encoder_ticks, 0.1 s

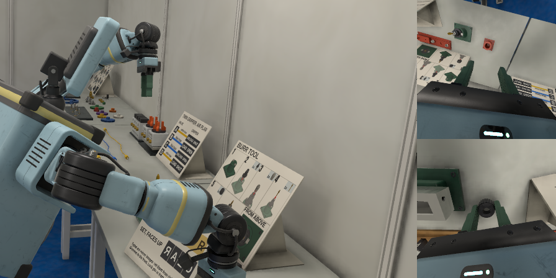R joints 86 119 -78 104 102 -70 -12, 231 -664 30, 0 0 -100, 7 100 0, 35. L joints 151 18 -79 65 -60 114 -138, 500 88 391, -5 -16 -99, 31 94 -16, 55. Torso joints 377. Camera -438 -1363 634, 63 74 -22, 77 -63 9
3027,3405,1166,3231,3205,1255,1914,35,3766,2247,1150,2793,1365,3340,482,55,377

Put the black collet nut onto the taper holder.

3025,3415,1195,3232,3215,1226,1911,25,3766,2248,1150,2793,1365,3340,482,55,377
